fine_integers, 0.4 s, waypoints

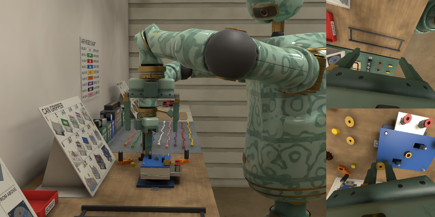R 476 -76 89, 1 0 -100, -41 91 0, 22. L 423 254 233, 1 1 -100, -100 -3 -1, 108. Base. Camera 324 1140 384, 8 -99 -12, -100 -8 0
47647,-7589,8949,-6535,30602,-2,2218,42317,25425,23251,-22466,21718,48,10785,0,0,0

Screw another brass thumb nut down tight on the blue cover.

47625,-7507,8997,6958,30537,129,19,42274,25394,23271,-22462,21716,48,10786,3,2,0
